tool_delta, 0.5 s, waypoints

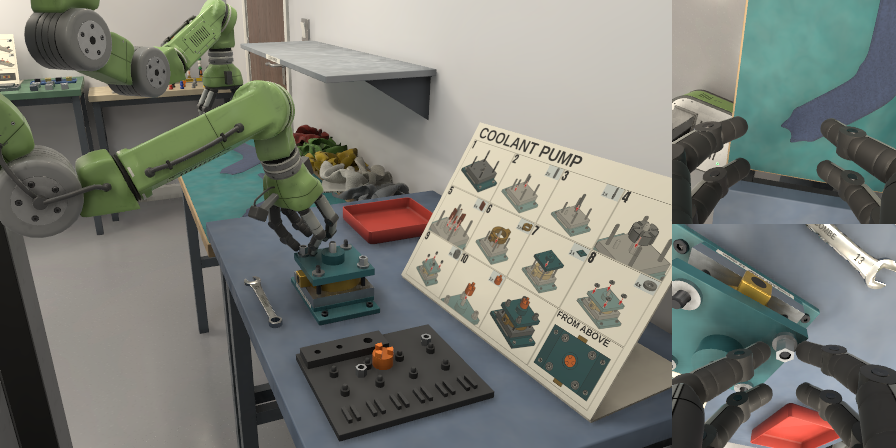R -50 390 886, 22 93 31, -82 0 57, 18, tips 19 -17 147, 18 17 146, -18 17 146, -18 -18 146. L -280 311 1434, 0 100 0, 86 0 51, 55, tips 19 35 146, 18 -36 146, -18 -35 147, -18 35 146. Base. Camera 481, 0 38 93, 100 1 0

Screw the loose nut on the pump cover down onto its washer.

R501500499500500501491t500505500i500496500m500498500r500504500 L500500500t500500500i500499500m500500500r500500500 B500500500
